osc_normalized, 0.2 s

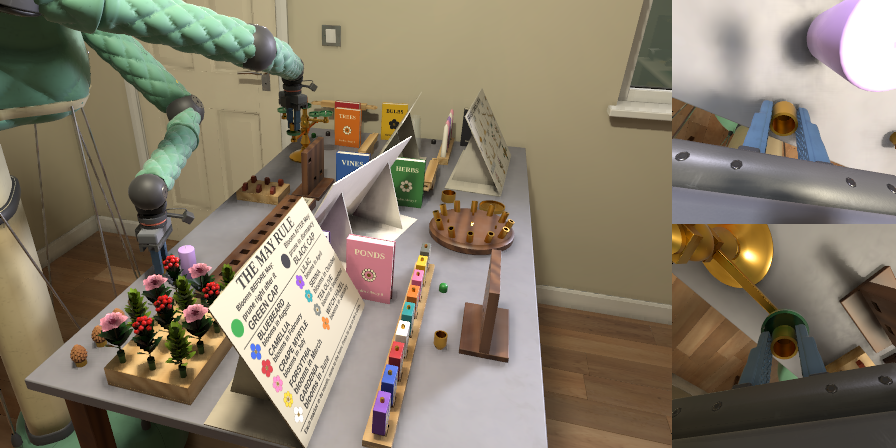R 818 310 169, 0 0 -100, 34 -94 0, 27. L 255 -237 23, 0 0 -100, -44 -90 0, 27. Base. Camera 208 -1458 750, 36 81 -47, 92 -40 0

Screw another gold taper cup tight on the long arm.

[-0.002, -0.001, 0.000, -0.002, 0.001, -0.662, 0.69, 0.000, 0.000, 0.000, 0.000, 0.000, 0.000, 0.69, 0.000, 0.000, 0.000]
